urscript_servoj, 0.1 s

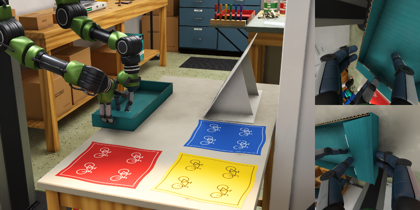R joints 1 5 69 64 -84 76, 470 -76 51, 0 39 -92, 0 -92 -39, 52, tips 0 -43 147, 12 26 146, -12 26 146. L joints -22 10 72 2 -76 -142, 421 17 60, -55 -24 -80, 79 18 -59, 82, tips 0 68 148, 12 -31 146, -12 -31 147. Torso joints 785. Base. Camera 1125 -1437 621, -32 89 -34, 94 33 -1
servoj([0.0197, 0.0890, 1.2116, 1.1102, -1.4682, 1.3227]) # right
rq_move(150) # right
set_thumb([0.000, -0.043, 0.147]) # right
set_index([0.012, 0.026, 0.146]) # right
set_middle([-0.012, 0.026, 0.146]) # right
servoj([-0.3829, 0.1790, 1.2563, 0.0302, -1.3267, -2.4756]) # left
rq_move(89) # left
set_thumb([0.000, 0.068, 0.148]) # left
set_index([0.012, -0.031, 0.146]) # left
set_middle([-0.012, -0.031, 0.147]) # left
set_torso([0.785])
set_base([0.000, 0.000, 0.0000])

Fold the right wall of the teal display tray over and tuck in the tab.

servoj([-0.0318, 0.0805, 1.2463, 1.0166, -1.4135, 1.3805]) # right
rq_move(187) # right
set_thumb([0.000, -0.036, 0.145]) # right
set_index([0.012, 0.023, 0.145]) # right
set_middle([-0.012, 0.023, 0.145]) # right
servoj([-0.3760, 0.1960, 1.2081, 0.0576, -1.3231, -2.4943]) # left
rq_move(79) # left
set_thumb([0.000, 0.074, 0.146]) # left
set_index([0.012, -0.032, 0.147]) # left
set_middle([-0.012, -0.031, 0.146]) # left
set_base([0.000, 0.000, -0.0003])
